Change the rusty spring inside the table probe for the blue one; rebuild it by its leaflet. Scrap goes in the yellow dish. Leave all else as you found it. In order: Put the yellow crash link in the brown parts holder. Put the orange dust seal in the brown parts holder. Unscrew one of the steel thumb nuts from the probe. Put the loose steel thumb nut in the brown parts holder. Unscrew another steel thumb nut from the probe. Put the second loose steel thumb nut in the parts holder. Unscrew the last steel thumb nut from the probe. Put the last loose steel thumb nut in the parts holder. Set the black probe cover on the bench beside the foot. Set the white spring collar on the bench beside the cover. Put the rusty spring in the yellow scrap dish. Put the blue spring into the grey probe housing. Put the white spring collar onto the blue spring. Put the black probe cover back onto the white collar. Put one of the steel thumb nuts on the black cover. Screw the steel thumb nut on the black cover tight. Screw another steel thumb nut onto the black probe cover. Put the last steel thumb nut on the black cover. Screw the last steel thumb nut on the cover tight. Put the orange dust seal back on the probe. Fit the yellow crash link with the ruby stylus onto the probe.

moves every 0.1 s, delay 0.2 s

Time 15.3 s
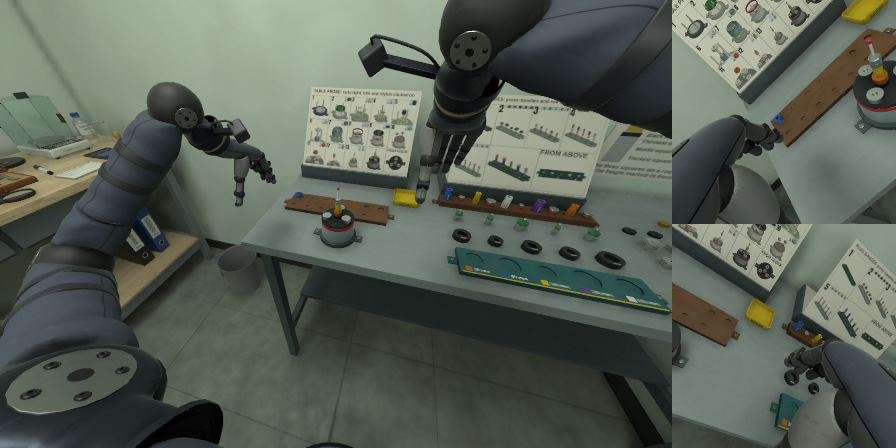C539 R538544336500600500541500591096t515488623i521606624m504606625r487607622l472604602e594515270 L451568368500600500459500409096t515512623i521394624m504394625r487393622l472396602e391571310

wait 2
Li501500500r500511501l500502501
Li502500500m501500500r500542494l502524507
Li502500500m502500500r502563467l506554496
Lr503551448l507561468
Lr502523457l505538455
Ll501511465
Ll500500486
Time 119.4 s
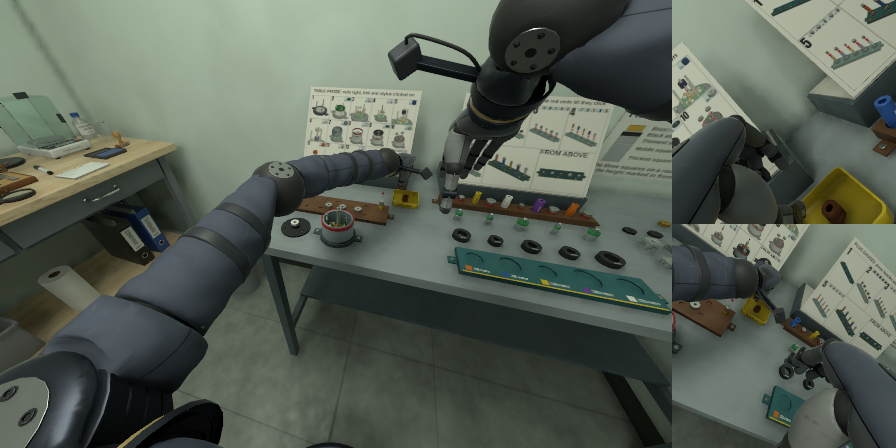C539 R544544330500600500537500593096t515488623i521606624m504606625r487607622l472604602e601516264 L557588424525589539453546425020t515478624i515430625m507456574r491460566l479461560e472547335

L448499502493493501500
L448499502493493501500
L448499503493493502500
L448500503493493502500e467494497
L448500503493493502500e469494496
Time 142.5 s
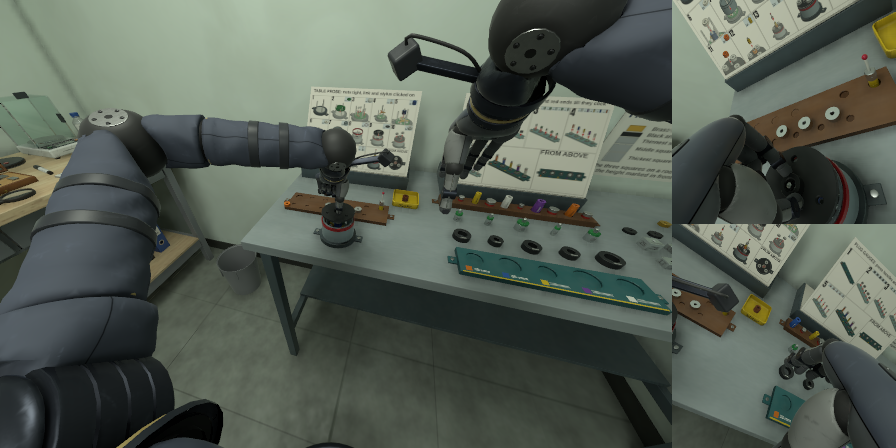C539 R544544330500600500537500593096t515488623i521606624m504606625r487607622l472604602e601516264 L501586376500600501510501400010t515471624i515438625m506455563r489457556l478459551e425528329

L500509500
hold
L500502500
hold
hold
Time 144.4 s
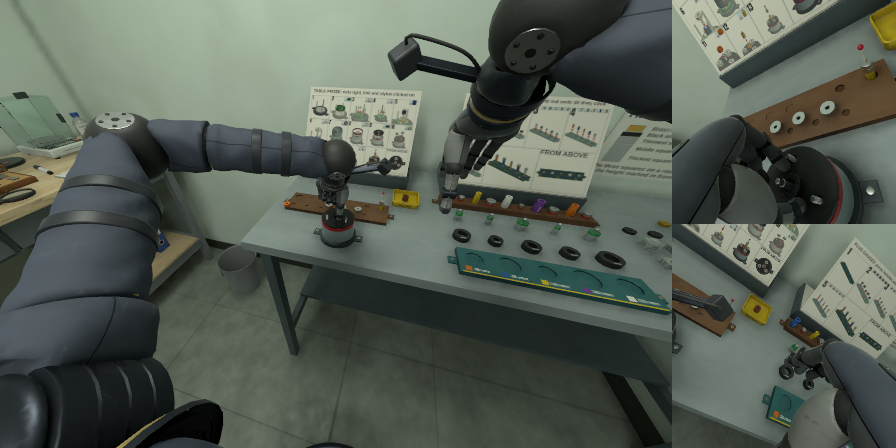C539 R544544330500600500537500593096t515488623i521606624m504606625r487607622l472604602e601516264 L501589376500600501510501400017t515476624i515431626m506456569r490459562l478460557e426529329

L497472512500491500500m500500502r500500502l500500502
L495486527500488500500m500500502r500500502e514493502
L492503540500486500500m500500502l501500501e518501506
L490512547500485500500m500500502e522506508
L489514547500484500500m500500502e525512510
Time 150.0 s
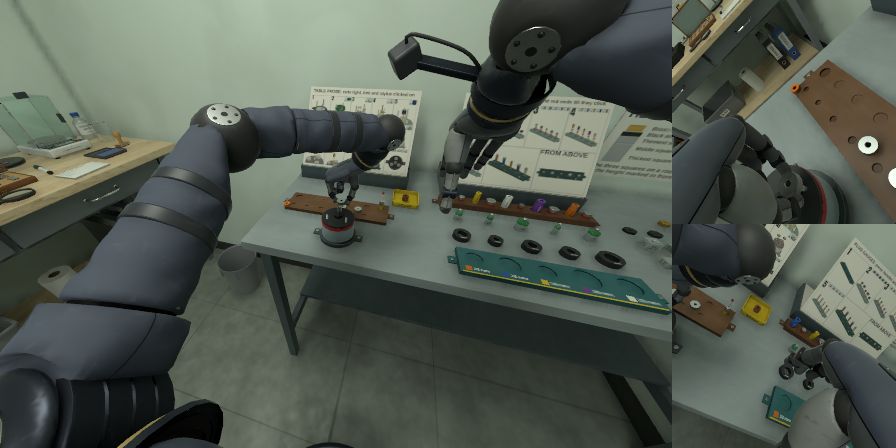C539 R544544330500600500537500593096t515488623i521606624m504606625r487607622l472604602e601516264 L503585383500600498594500466010t515471624i515437625m507455563r490458556l478459551e459527333

L500506500
L500506499
L500504500
L500502500
hold
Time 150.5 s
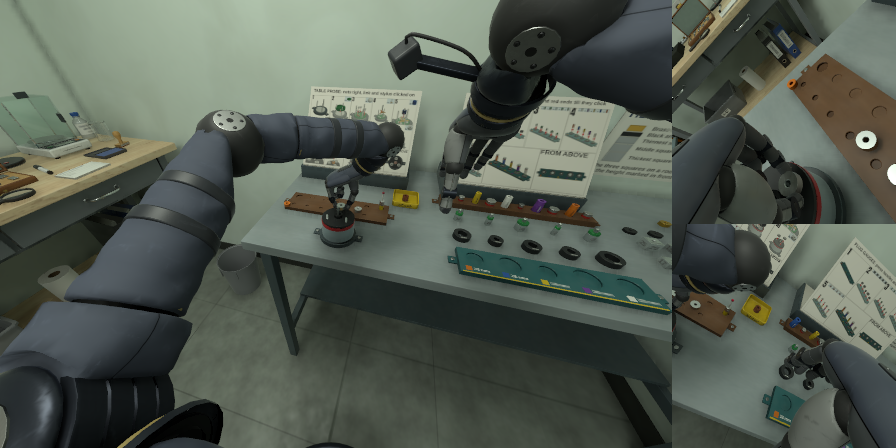C539 R544544330500600500537500593096t515488623i521606624m504606625r487607622l472604602e602516264 L503589383499600497594500466010t515471624i515436625m507455563r490458556l478459551e460529333

hold
Lt500494499i501507499m500500499r500499500
Lt500498500i500502500m500500499
Lt500501500i500499500m500500501r500501500
Lt500502500i500498500m500500501r500501500
Lt500503500i500498500
hold
Lt500501500
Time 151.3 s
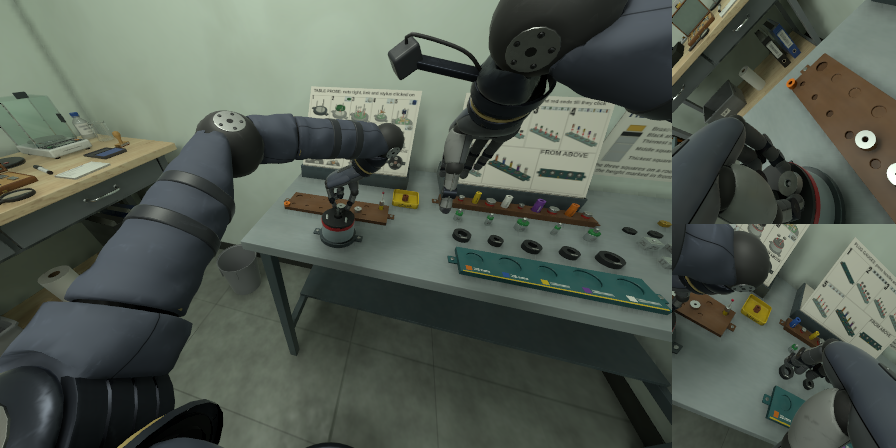C539 R544544330500600500537500593096t515488623i521606624m504606625r487607622l472604602e601516264 L503589383499600497594500466014t515473624i515434626m507455564r490458556l478459551e460529333

Lt500501500i500498500m500501503r500501502l500501502
Lm500500506r500501506l501502505
Lm499500506r500501505l500501504
L501500499i500499500
L507499497501500499500t500501501m500500502r500500502l500500502
L513499496503500499500m500500502
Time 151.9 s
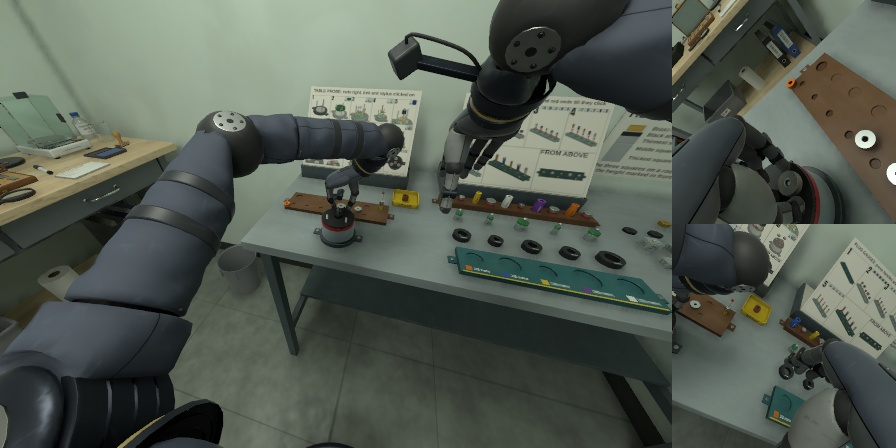C539 R544544330500600500537500593096t515488623i521606624m504606625r487607622l472604602e601516264 L503589383499600497594500466016t515475624i515431626m506456569r491460561l478460555e460529333

L514499506t500501500m500500502r500500502
L510500517m500500502r500500502l500500502
L495501519i501508499m500500502
L477501512r499500502
L472499489i500501499m500500502l501500501e465488500
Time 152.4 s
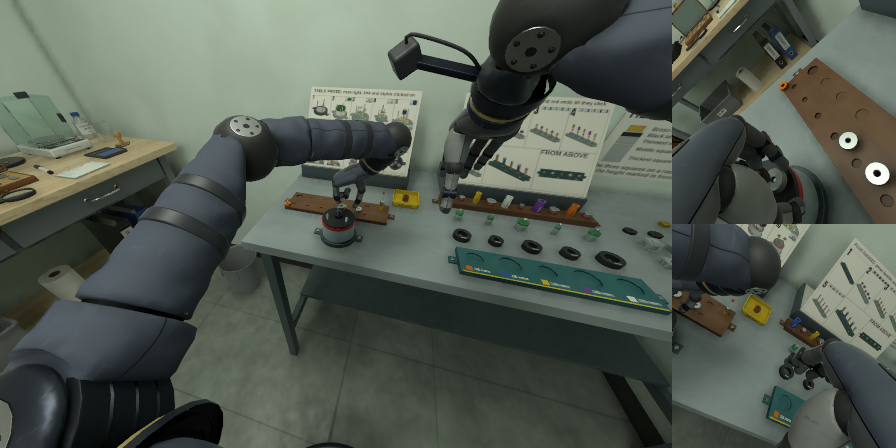C539 R544544330500600500537500593096t515488623i521606624m504606625r487607622l472604602e601516264 L507589387500600500594500466018t515476624i515429626m506456572r491460564l478461558e465531333

L479499467e465484498
L502499466i500499500r500500501
L520500481t493492499
L527500511
L519501534t500499500
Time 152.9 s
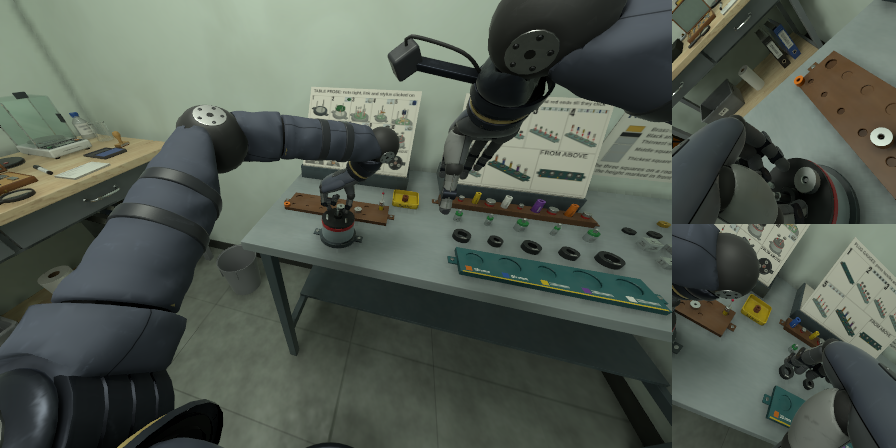C539 R544544330500600500537500593096t515488623i521606624m504606625r487607622l472604602e602516265 L501589379500600500594500466019t515477624i515431625m506456574r490460566l479461559e455527334

L499501534500501499500
L480501517i501507499
L473499488i500502500e467489501
L480498466e466485498
L501499466e489491498
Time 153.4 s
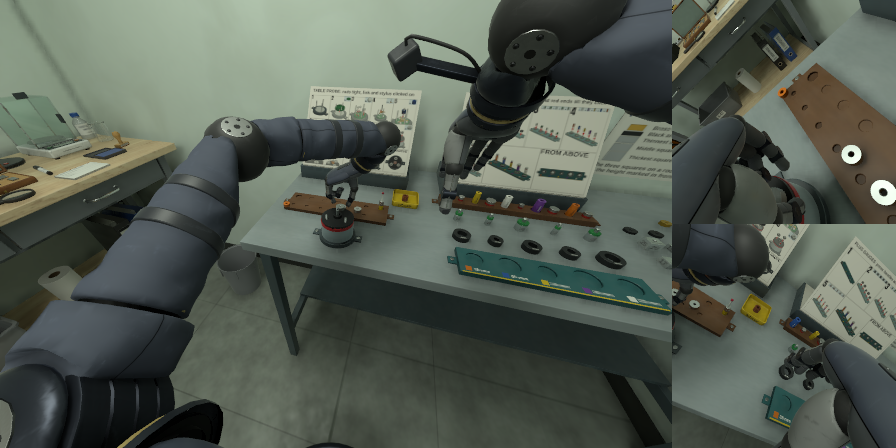C539 R544545330500600500537500593096t515488623i521606624m504606625r487607622l472604602e601516264 L501589388500600499594500466017t515476624i515431625m506456574r490460566l479461559e461531333

L519500482t492492499
L527500511t498497500
L520501534t500499500
L499501534
L480501517i501507499
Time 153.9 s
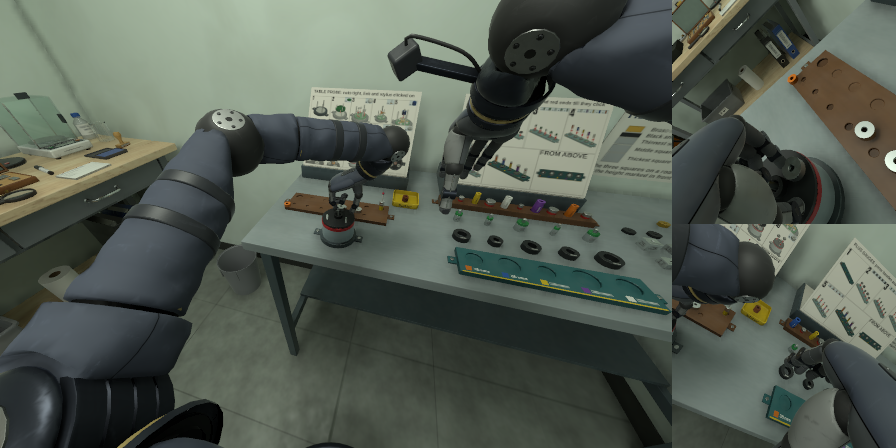C539 R544544330500600500537500593096t515488623i521606624m504606625r487607622l472604602e602516265 L506589383500600500594500466021t514475624i513423626m506456574r490460566l479461559e460529334

L473499488i500501500e468490501
L480498466t500501500e466485498
L501499466e489491498
L519500482t492493499
L527500511
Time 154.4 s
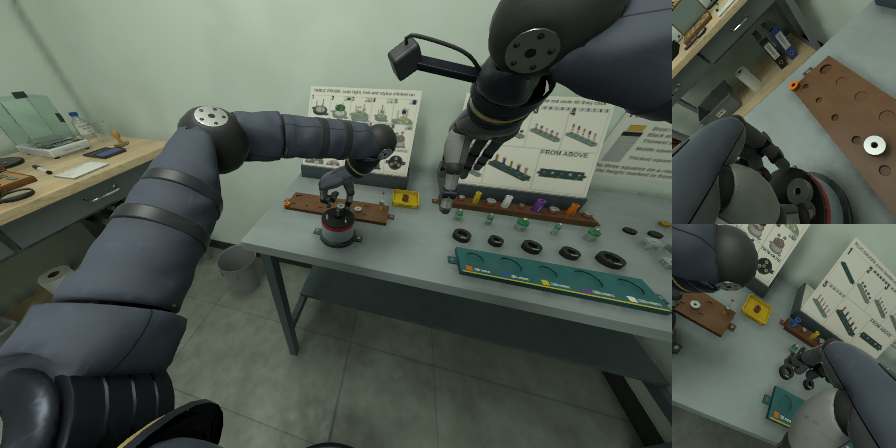C539 R544544330500600500537500593096t515488623i521606624m504606625r487607622l472604602e602516264 L499589380501600500594500465022t518480625i515430626m506456574r490460566l479461559e454528333

L520501533t500499500
L499501533
L480501517i501507499
L473500489e468490501
L480499466i500501500e466485498
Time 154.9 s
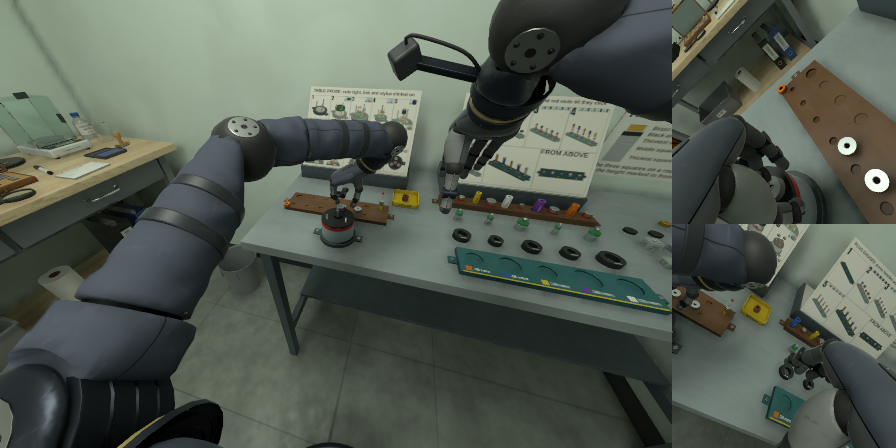C539 R544544330500600500537500593096t515488623i521606624m504606625r487607622l472604602e601516264 L504589388500600499594500466018t515476624i515430626m506456574r490460566l479461559e464531333

L501499466
L519500482t492493499
L527500511t498497500
L520501534t500499500
L499501534
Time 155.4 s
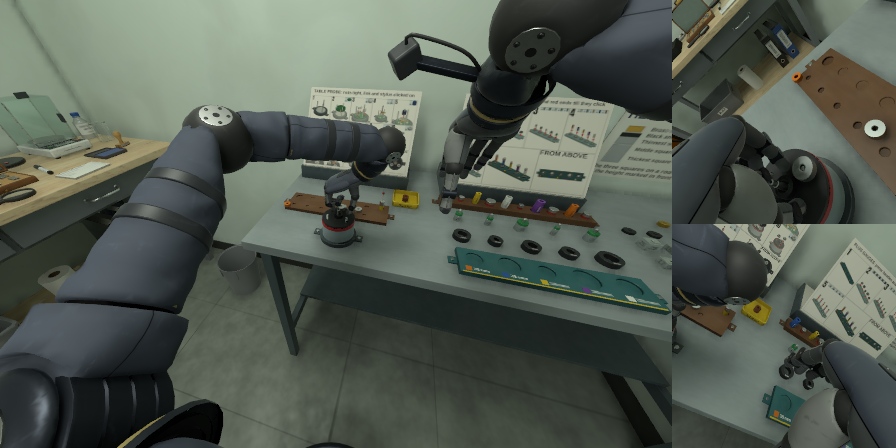C539 R544544330500600500537500593096t515488623i521606624m504606625r487607622l472604602e602516265 L504589379500600500594500465018t514476625i515431626m506456574r490460566l479461559e457527334

L480501517i502507499
L473499489i500501500e468489501
L480498466e466485498
L501499466e489491498
L519500481t491493499
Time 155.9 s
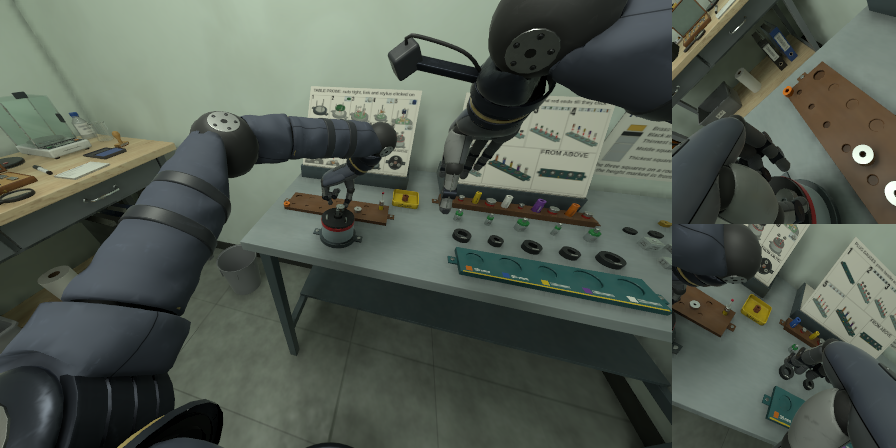C539 R544544330500600500537500593096t515488623i521606624m504606625r487607622l472604602e602516264 L500589385501600500594499465021t523480625i515431626m506456574r490460566l479461559e458530333

L527500511t498497499
L520502534t500499500
L499502534t501500500
L480501517i501507499
L473499488i500502499e468489501
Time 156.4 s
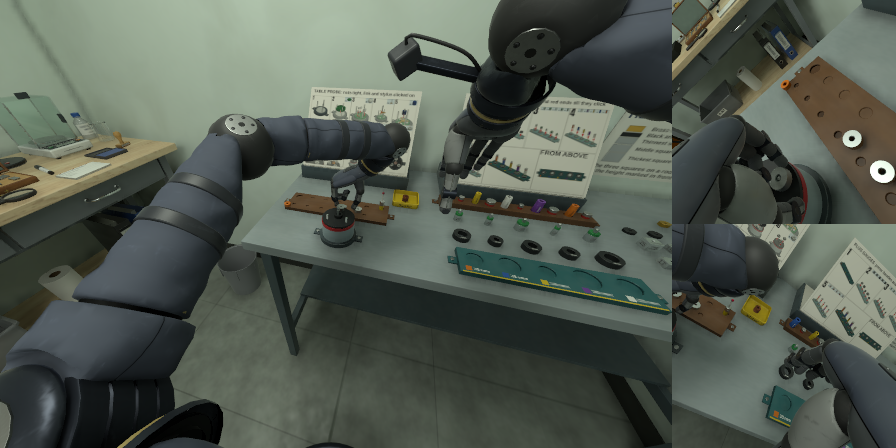C539 R544544330500600500537500593096t515488623i521606624m504606625r487607622l472604602e601516264 L507589387500600499594500466018t515475624i515428626m506456574r490460566l479461559e464530333

L480498466e466485498
L501499466e489491498
L519500482t492493499
L527500511
L520502534t500499500
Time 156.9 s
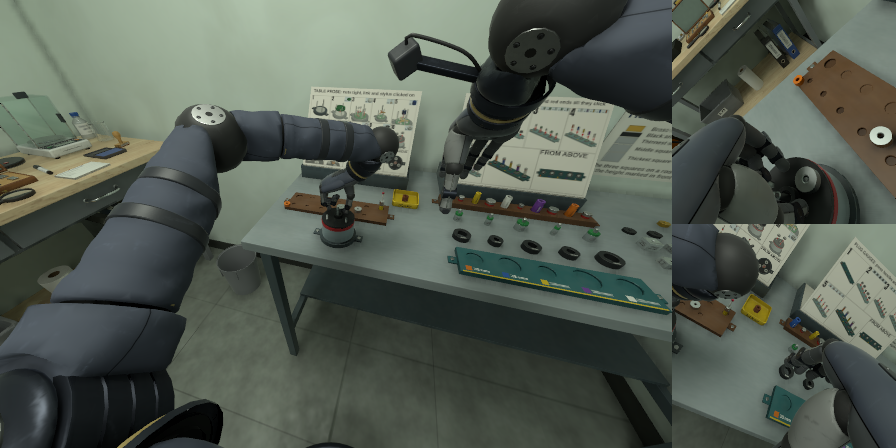C539 R544544330500600500537500593096t515488623i521606624m504606625r487607622l472604602e602516265 L500589379501600500594500466019t517478625i515431625m506456574r490460566l479461559e454527333

L499501534
L480501517i502507500
L473499488i500502500e468489501
L480499466
L501499467i499500500
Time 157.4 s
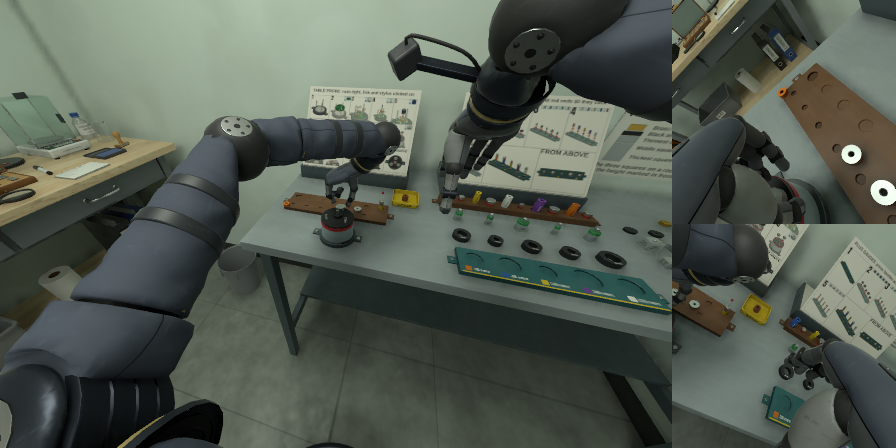C539 R544544330500600500537500593096t515488623i521606624m504606625r487607622l472604602e601516264 L501589388500600499594500466017t515475625i515431625m506456574r490460566l479461559e461531333

L519500482t491493498
L527500511t497497499
L520502533t499500500
L499501533t501500500i501505499
L480501517i502508499e489498501
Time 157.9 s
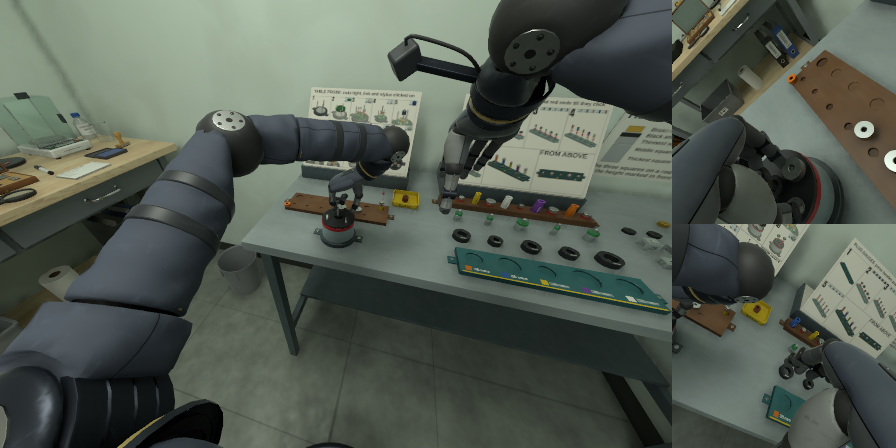C539 R544544330500600500537500593096t515488623i521606624m504606625r487607622l472604602e602516265 L506589383500600500594500466021t514475624i513423626m506456574r490460566l479461559e460529334

L473500489t501500500i501502500
L480498466
L501499467i500499500
L519500482t492493499
L527500511t498497500
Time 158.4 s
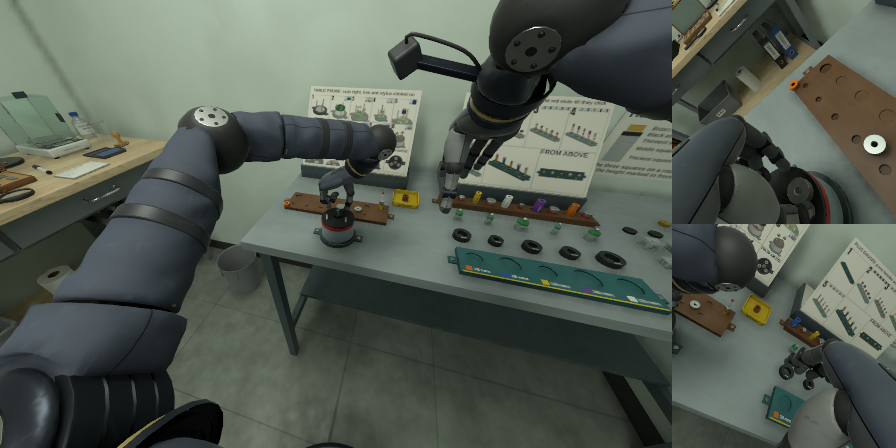C539 R544544330500600500537500593096t515488623i521606624m504606625r487607622l472604602e601516264 L499589380501600500594500465021t518480625i515431625m506456574r490460566l479461559e454528333

L520501533t500499500e536510499
L499501533i501505500
L480501517i501507499
L472500489i500502500
L479499468
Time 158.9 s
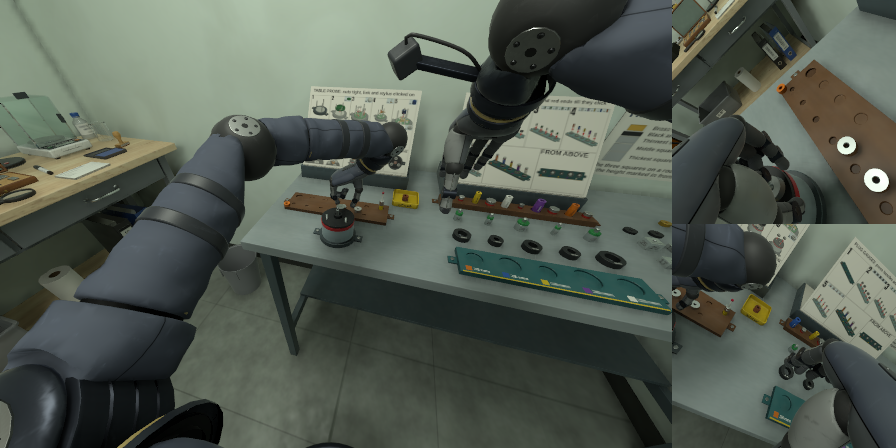C539 R544544330500600500537500593096t515488623i521606624m504606625r487607622l472604602e601516264 L504589388500600499594500466017t515475624i515430626m506456574r490460566l479461559e464530333

L496499473
L509500490t491492499
L513500505
L509501511t500499500e514501499
hold
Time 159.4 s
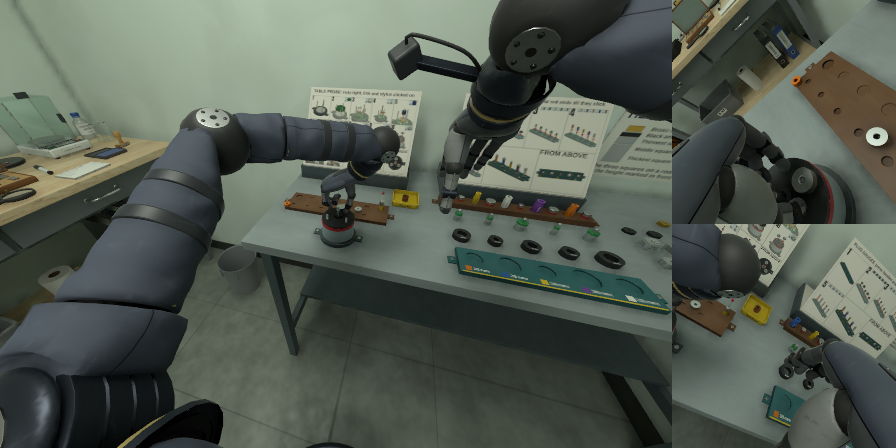C539 R544544330500600500537500593096t515488623i521606624m504606625r487607622l472604602e602516265 L501589381500600500594500465017t515476624i515431626m506456574r490460566l479461559e455528334

L501499502
hold
hold
L507500497
L513500497
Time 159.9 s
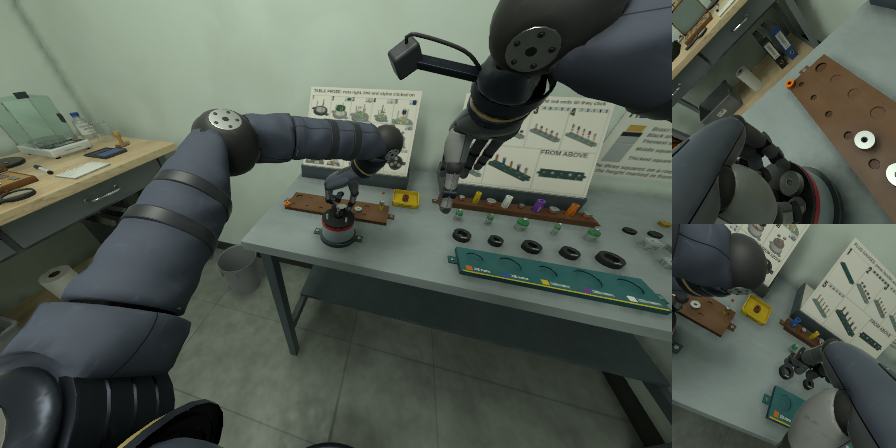C539 R544544330500600500537500593096t515488623i521606624m504606625r487607622l472604602e602516264 L503589383500600500594500465017t515475624i515431626m506456574r490460566l479461559e459529334

L514500507
L511500517500500500500
L495501519i501507499
L477501512
L472499489i500501500e467489501
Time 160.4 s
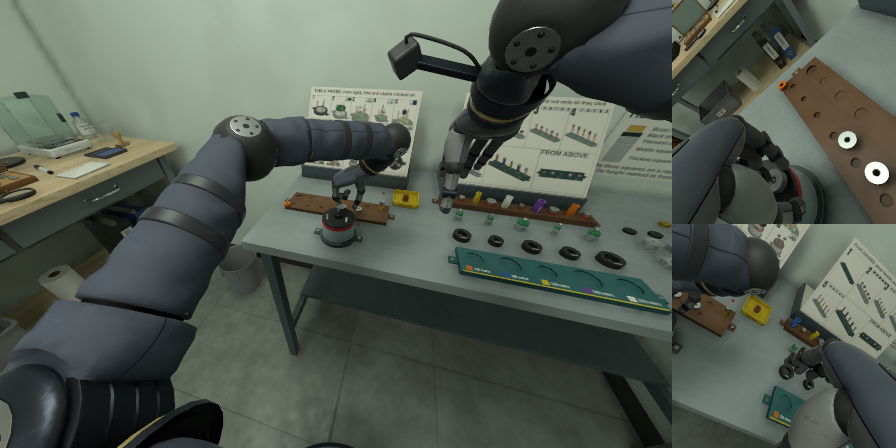C539 R544544330500600500537500593096t515488623i521606624m504606625r487607622l472604602e601516264 L507589387500600499594500466018t515475624i515430626m506456574r490460566l479461559e465531333

L480499467i500499500e466485498
L502499466e488491498
L520500481t490492499e514500499
L527500510t497497499e532506499
L519501533
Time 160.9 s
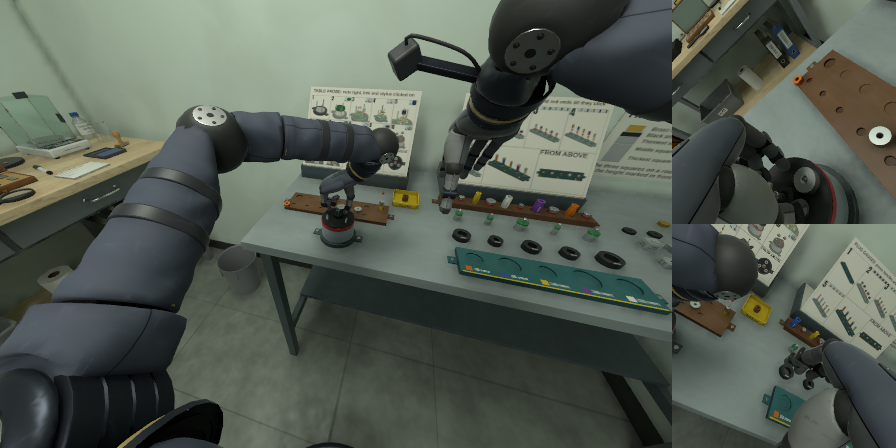C539 R544544330500600500537500593096t515488623i521606624m504606625r487607622l472604602e602516265 L501589379500600500594500466019t516477625i516431625m506456574r490460566l479461559e454528334

L499501534t501500500
L480501518i501508499
L473499489i500502500
L480498466e465487499
L501500466e488491498
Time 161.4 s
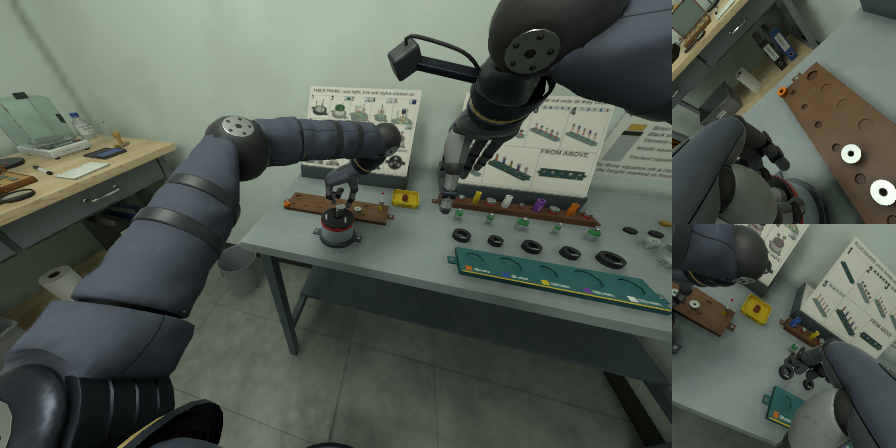C539 R544545330500600500537500593096t515488623i521606624m504606625r487607622l472604602e601516264 L501590388500600499594500466017t515475624i516431625m506456574r490460566l479461559e462531333

L519500482t491493499e514498498
L527500511
L520501533t500499500
L499501533t501500500
L480501517i501507499
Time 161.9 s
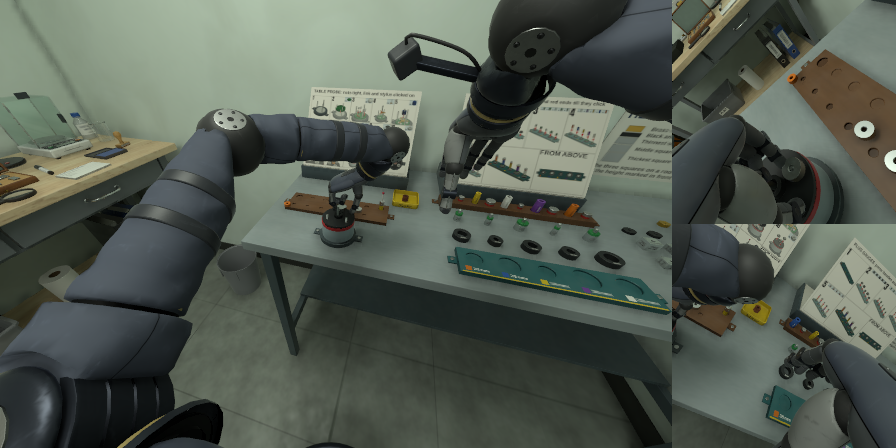C539 R544544330500600500537500593096t515488623i521606624m504606625r487607622l472604602e601516265 L506589383499600500594500466021t514476624i514423626m506456574r490460566l479461559e461529334

L472499489i500502500e467490501
L480499466e465485498
L502499466i500499500
L520500482t491492499
L527500511
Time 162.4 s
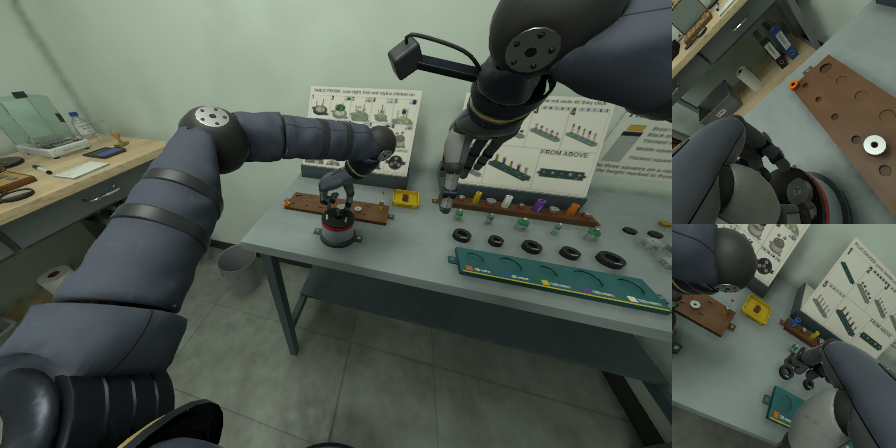C539 R544544330500600500537500593096t515488623i521606624m504606625r487607622l472604602e601516264 L499590380500600500594500466022t519481625i515431626m506456574r490460566l479461559e455528333

L519501534t499499500
L499501534i501505500
L480502517t501501500i501507499
L472500488i500502500e467489501
L480498466e465484498
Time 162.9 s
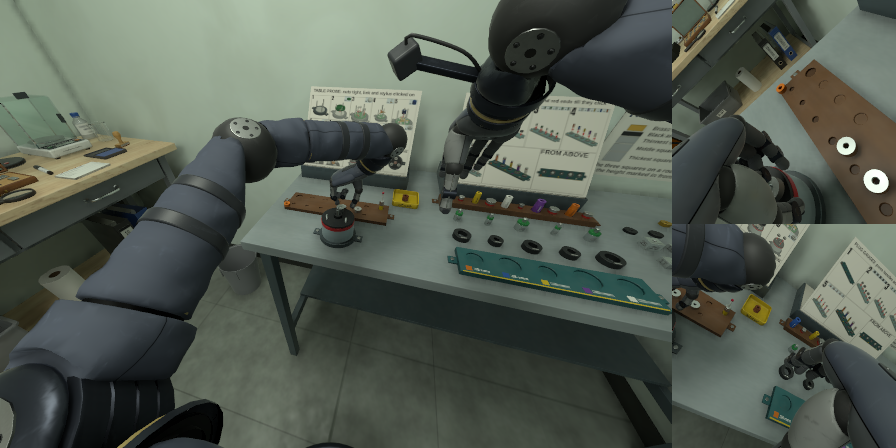C539 R544544330500600500537500593096t515488623i521606624m504606625r487607622l472604602e601516264 L504590389500600499594500466018t514475624i515430626m506456574r490460566l479461559e464531333

L502499466e488491498
L520500482t491492499e515500499
L527500511e532507499
L519501534t500499500e534512499
L499501534
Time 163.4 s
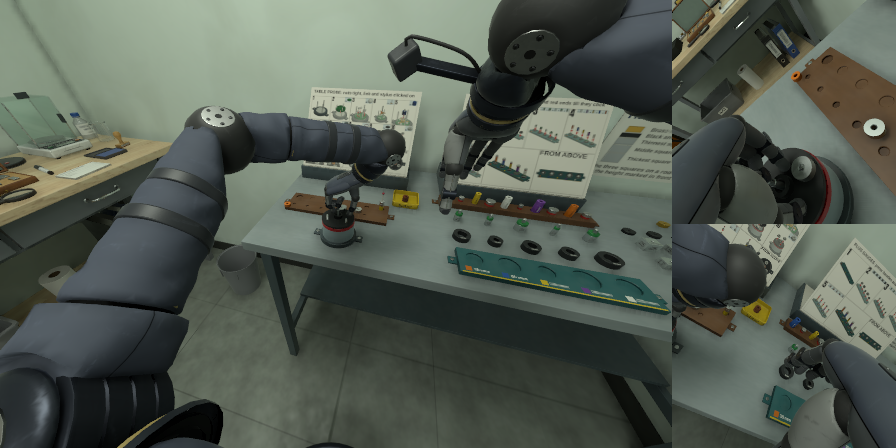C539 R544544330500600500537500593096t515488623i521606624m504606625r487607622l472604602e602516265 L504590379500600500594500466018t515476624i515430626m506456574r490460566l479461559e457528334

L480501517i501507499
L473499489i500502499
L480498466
L501499466i500499500
L519500481e514497498
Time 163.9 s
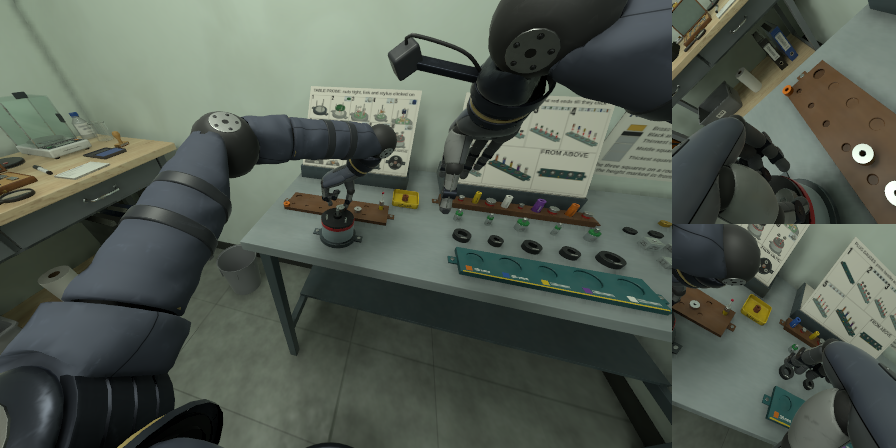C539 R544544330500600500537500593096t515488623i521606624m504606625r487607622l472604602e601516264 L499590385501600500594499466020t524479625i515431625m506456574r490460566l479461559e458530333

L527500511t497497499
L520501534t499499500
L499501534
L480502518i501508499
L472499489i500502500e467490501
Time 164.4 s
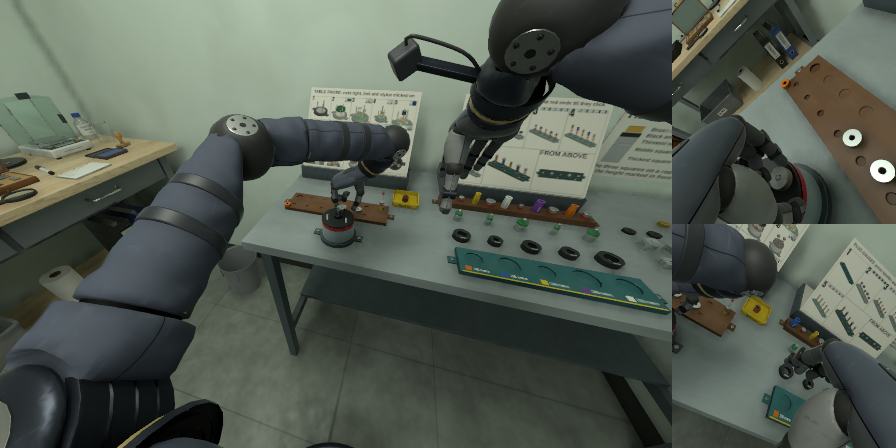C539 R544544330500600500537500593096t515488623i521606624m504606625r487607622l472604602e601516265 L507590387500600500594500466019t515476624i515427626m506456574r490460566l479461559e464530334

L479498467e465485498
L496499472
L509499487
L512499503t494495499i500502500
L508501511t499498500i499500500
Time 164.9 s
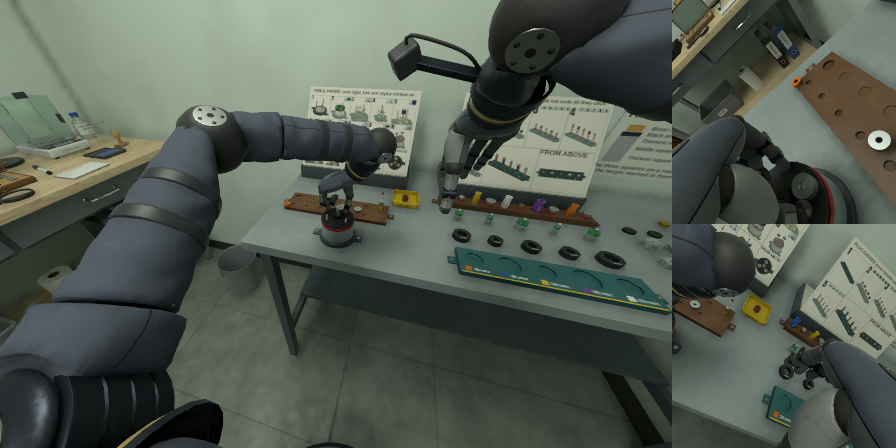C539 R544544330500600500537500593096t515488623i521606624m504606625r487607622l472604602e601516265 L499590380500600500594500466020t517478625i515430625m506456574r490460566l479461559e454527333

L504502509i499500500
Lt501500500i500499500
L500499499
hold
L500498500
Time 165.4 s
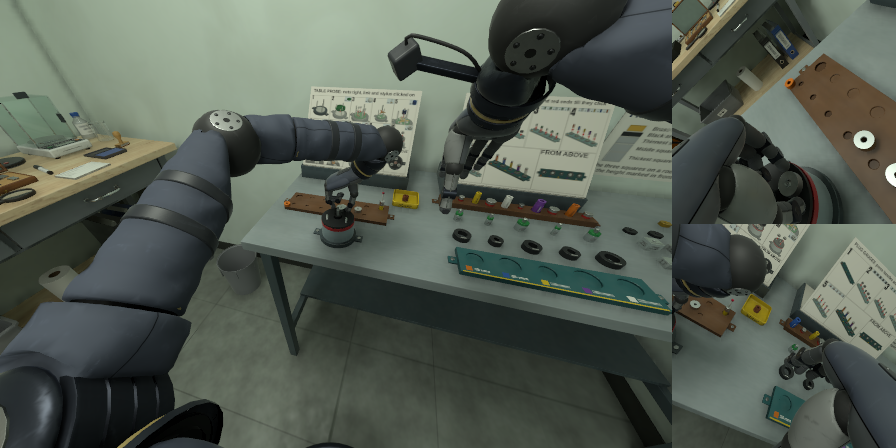C539 R544544330500600500537500593096t515488623i521606624m504606625r487607622l472604602e601516264 L503590383500600500594500466017t515475625i515431625m506456574r490460566l479461559e459529334

L500490500
L500481502500502500500
L501479510500507500500
L502483520500512500500
L503495532500515500500
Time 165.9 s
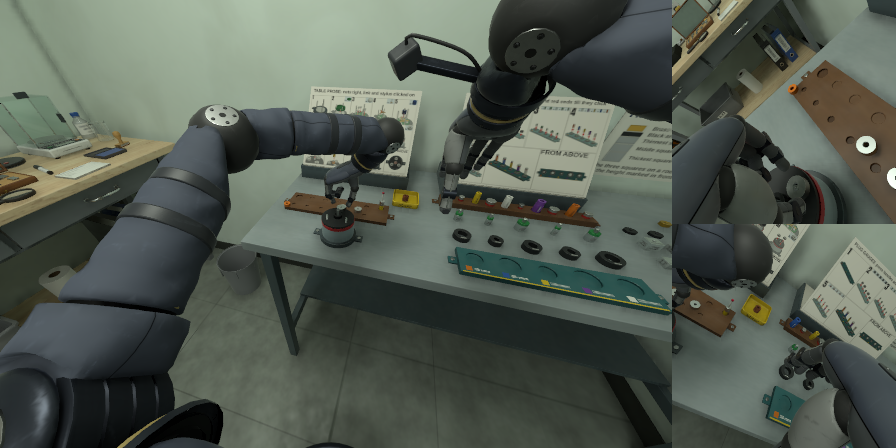C539 R544544330500600500537500593096t515488623i521606624m504606625r487607622l472604602e601516264 L503585384500600500593500463018t515476625i515430625m506456574r490460566l479461559e459527333

L504507539500517500500e510509502
L504517537501517500500e509513504
L503523531501516500500e504515504
L502527520501515500500
L501528511501513499500
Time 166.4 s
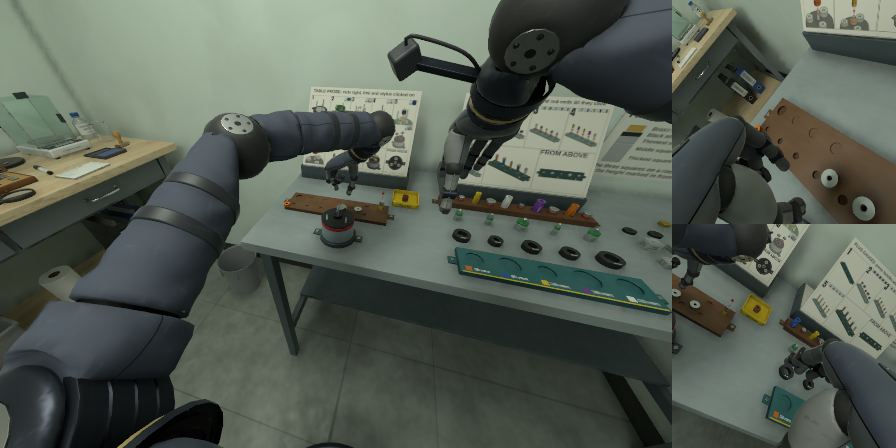C539 R544544330500600500537500593096t515488623i521606624m504606625r487607622l472604602e601516264 L504586401500600499579500438018t515476625i515430625m506456574r490460566l479461559e462530333

L500524504501508499500
L500516501501504500500
L501508500500502500500
hold
hold
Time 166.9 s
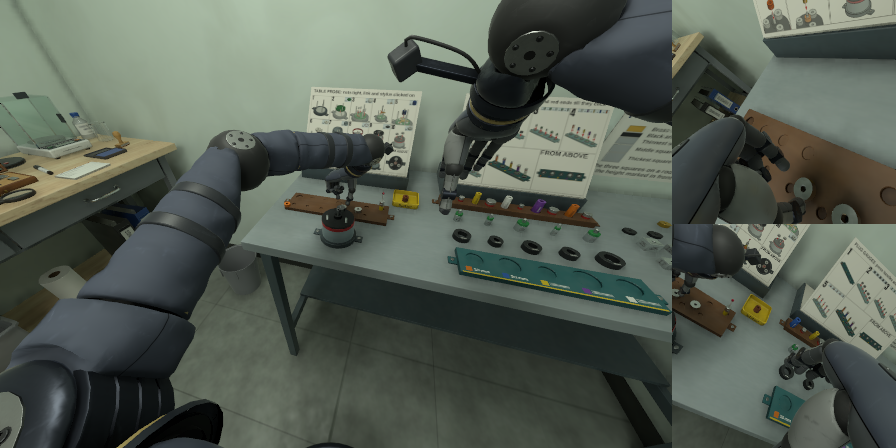C539 R544545330500600500537500593096t515488623i521606624m504606625r487607622l472604602e602516264 L505598406500600500567500426018t515476625i515430625m506456574r490460566l479461559e460536335

hold
L500506500t500501500i500499500
L500512500
L500513500
L500510500
L500507500
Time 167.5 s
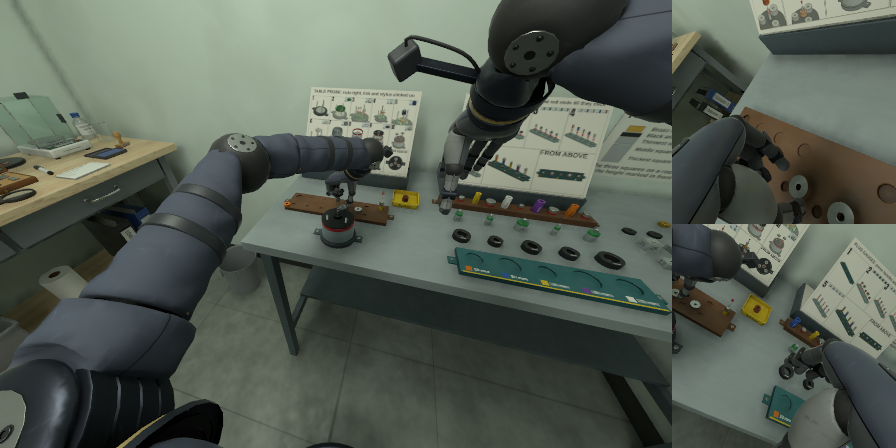C539 R544545330500600500537500593096t515488623i521606624m504606625r487607622l472604602e602516264 L505601406500600500567500426018t515476625i515430626m506456574r490460566l479461559e460538336

L500506499
hold
hold
hold
L500500500t500494500i500505500
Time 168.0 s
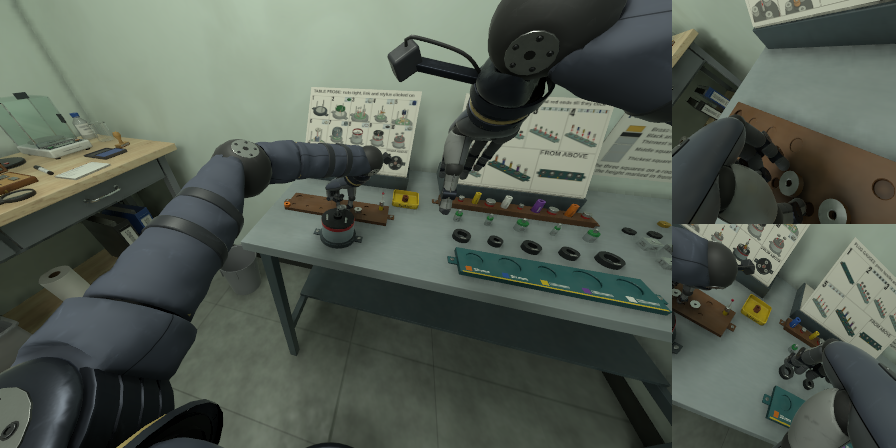C539 R544545330500600500537500593096t515488623i521606624m504606625r487607622l472604602e602516264 L505605406500600500567500426019t515477625i515430626m506456574r490460566l479461559e460540336

L500500501
Li500505500
L500500500t500495500i500506500
Lt500500499i500506500
Lt500497499i500504499m500500499
Lt501492497i501508497m500500497r500500497l500500498
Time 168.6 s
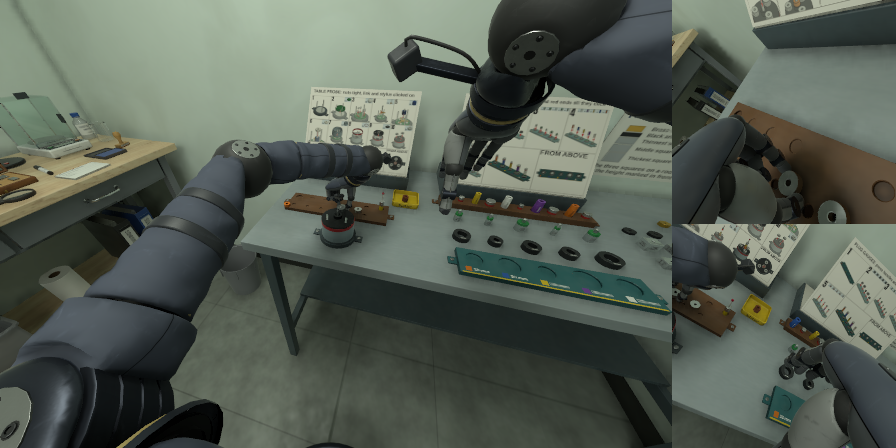C539 R544545330500600500537500593096t515488623i521606624m504606625r487607622l472604602e601516264 L505605406500600500567500426011t515471625i515434626m506456574r490460566l479461559e461540336

Lt501488497i501508497
L500495500m500500497r500500497l501500497
L500486500500501500500i502509498m500500497r500500497e498490497
L499473498501504500500m500500497l501499498e493482497
L499462496501508500500m500500497r500500497l500500498e486478496
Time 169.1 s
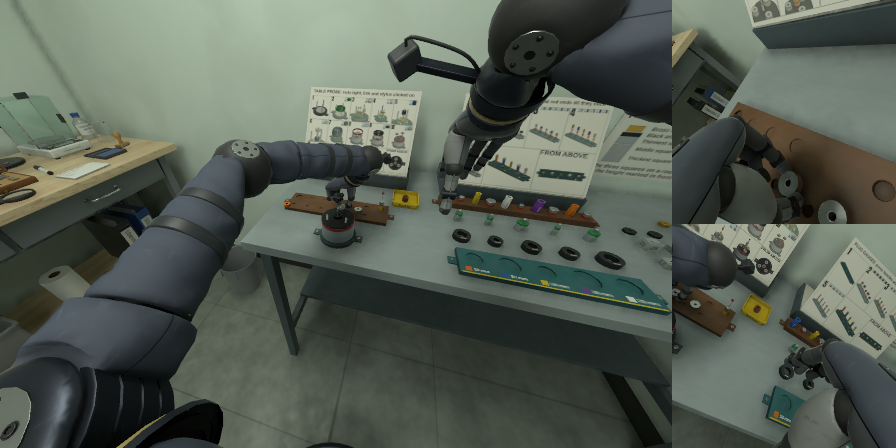C539 R544545330500600500537500593096t515488623i521606624m504606625r487607622l472604602e601516264 L505604406500600500567500426010t515471624i515436625m507456572r490460563l479461557e460540336

L495459489500511500500e476475495
L491462478499513500500i501510497m500500497r500499497l500500498e466473492
L487470467499514500500e458475490
L485480459500513500500m500500497r500499497l500499498e455481489
L484486456500512500500e455486488
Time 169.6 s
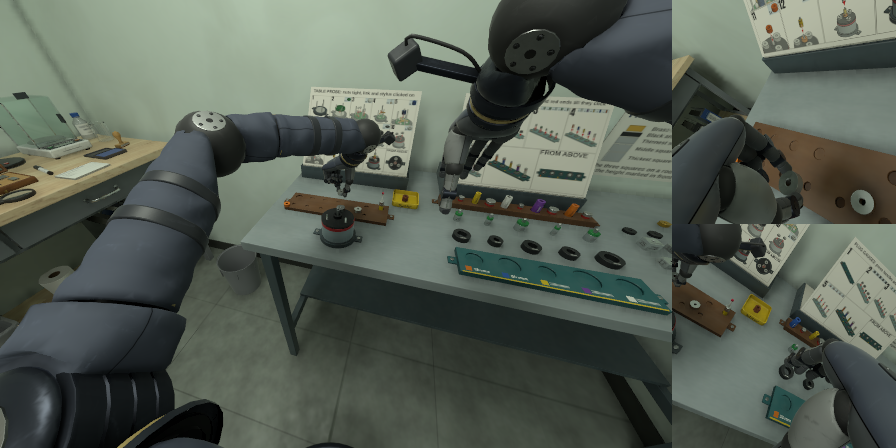C539 R544544330500600500537500593096t515488623i521606624m504606625r487607622l472604602e601516264 L503586401500600500555500416010t515470624i516436626m507456567r490460560l479460554e450528333

L484489455499512500500m500500497r500499498l500499498e458490487
L486495460499511500500e464495488
L489505469499510500500
L493513481499508500500m500499500r499498499l500499500
L497515492499505500500
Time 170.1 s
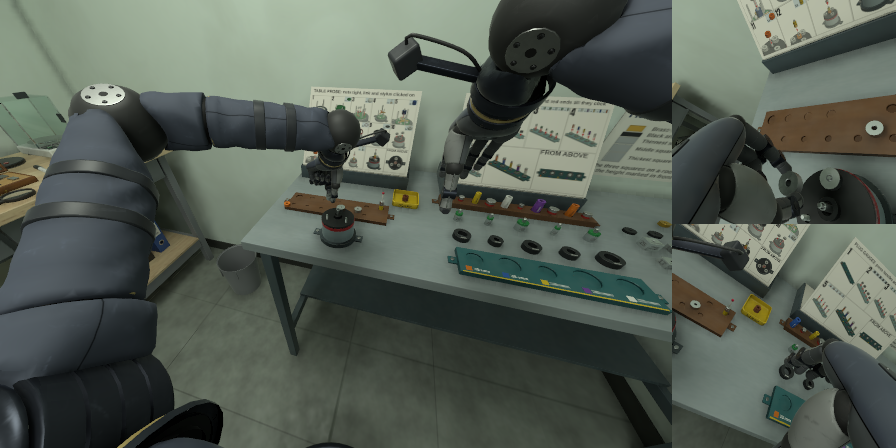C539 R544544330500600500537500593096t515488623i521606624m504606625r487607622l472604602e602516264 L495579379500600501534501406010t515470624i516436625m507456563r490458556l478459551e428520327

L500512498
L500506500
hold
hold
L500503500502501501500
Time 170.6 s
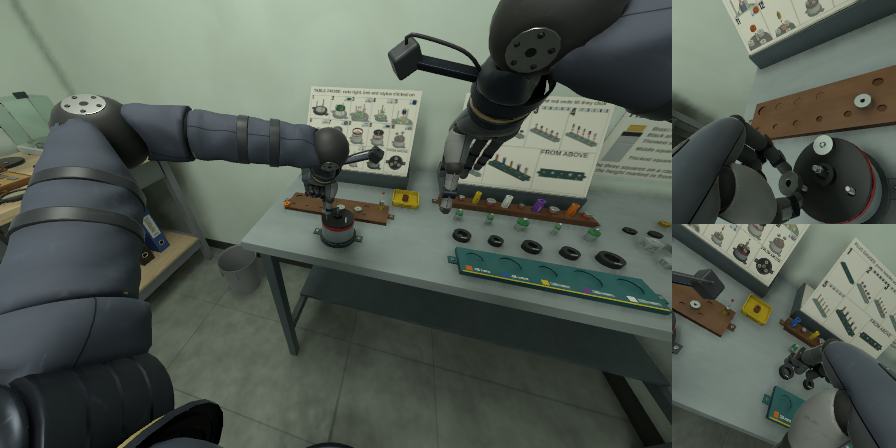C539 R544544330500600500537500593096t515488623i521606624m504606625r487607622l472604602e601516264 L493584373500600500526500404010t515470624i516436625m507455563r489457556l478458551e422523326

L501506500503501502500
L501507500502500501500
L500507500
L500507500
L500507500
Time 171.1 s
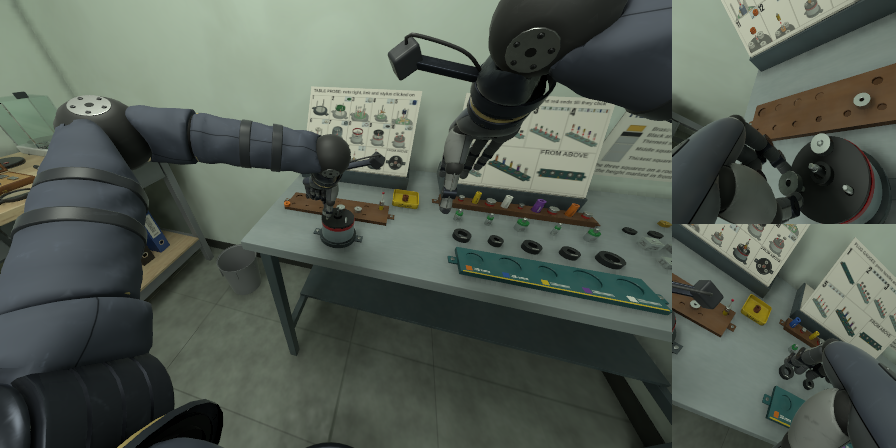C539 R544544330500600500537500593096t515488623i521606624m504606625r487607622l472604602e601516264 L493586374499600503526503403010t515470624i516436625m507455563r489457556l478458551e423524327

hold
hold
hold
Lt501493499i500507498
Lt500497499i500503499
Lt500501500i500499500
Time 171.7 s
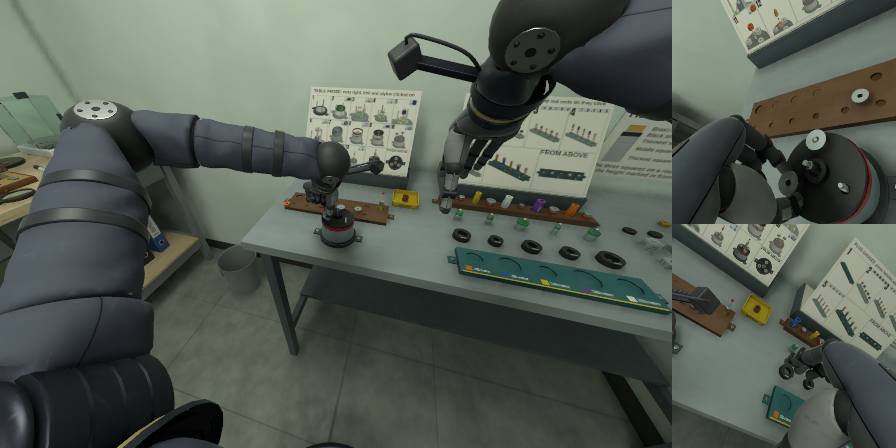C539 R544544330500600500537500593096t515488623i521606624m504606625r487607622l472604602e601516264 L493589374499600503526503403010t515471624i515436625m507455563r489457556l478458551e423525327

Lt500502500i501498500
Lt500503500i500497500
Lt500503500i500497500
Li500497500m500500501r500501501l500500501
Lm500501505r500502504l501502503
L499500501i500499500m500500506r500501503l501503504
L497500508499500500500t500501500m499500506r500502506l500501504
L494500513497500499500m499500505r500501504l500500502
